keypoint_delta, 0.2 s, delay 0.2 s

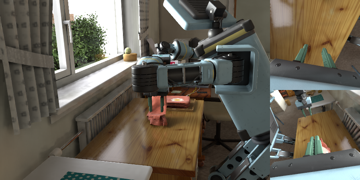R 128 293 1590, -23 52 -82, -96 0 27, 3. L 84 421 1250, 0 100 0, 96 0 -28, 45. Base. Camera 586, -1 25 97, 100 5 0

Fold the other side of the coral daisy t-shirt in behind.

R507534534497506506505506504 L515494530499499500499499500 B500500500
